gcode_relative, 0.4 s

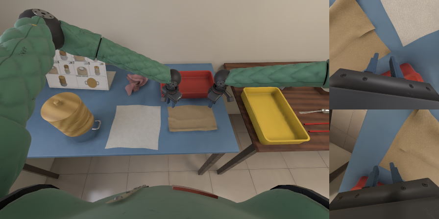R 667 -288 43, 0 0 -100, -72 70 0, 32. L 667 -39 45, 0 1 -100, 70 72 0, 32. Base. Head 0 55. Camera 137 -4 754, 57 0 -82, 0 -100 0

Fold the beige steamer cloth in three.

T1 G91 G1 X3.6 Y2.2 Z-15.0 A0.1 B0.0 C0.5 S31.7
T2 G91 G1 X-3.5 Y2.4 Z-13.7 A0.1 B0.1 C0.9 S31.9
